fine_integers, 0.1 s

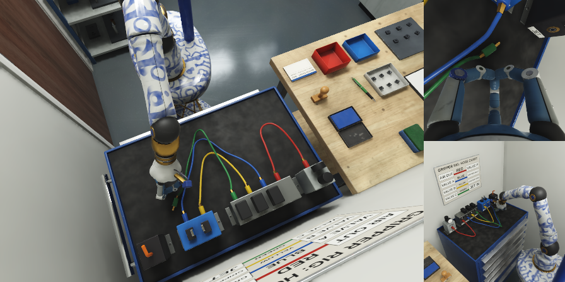R 604 -181 29, 41 -32 -85, -17 -95 27, 0, tips 0 -6 133, 7 4 135, -7 4 135. Base. Camera 767 -82 786, -33 13 -94, 40 92 -1
60382,-18056,2868,27571,-1587,6392,0,0,-647,13346,666,437,13463,-658,439,13499,0,0,0

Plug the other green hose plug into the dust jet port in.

60349,-18310,2745,27548,-1706,6370,0,0,-502,13149,360,238,13106,-350,287,13144,-17,3,3
